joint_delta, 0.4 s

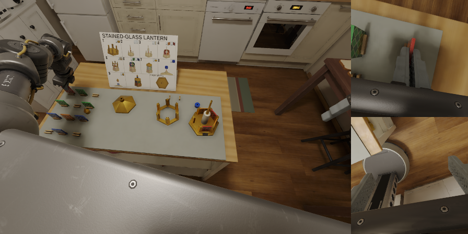R joints -26 135 30 127 -61 28 157, 404 -377 367, 0 0 -100, 0 -100 0, 110. L joints 77 48 -119 29 -61 0 0, 499 766 75, -8 46 -88, 99 17 0, 4. Torso joints 805. Base. Head 15 59. Camera 116 18 685, 49 13 -86, 26 -97 0

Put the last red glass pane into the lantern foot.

R500499499499500500499500 L583618545866431319603496 B500500500 E499500
